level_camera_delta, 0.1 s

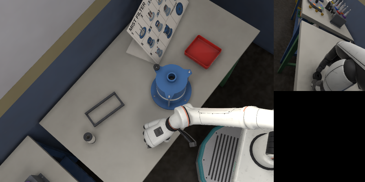R -31 1421 212, -2 100 2, -92 -1 -39, 11, tips 22 43 176, 22 88 178, 9 64 89, -14 61 79, -31 60 72. Camera 2308, -9 95 31, 100 9 0

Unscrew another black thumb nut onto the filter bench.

R499502500500500500489t501515496i502485496m500500500r499500500l501500500
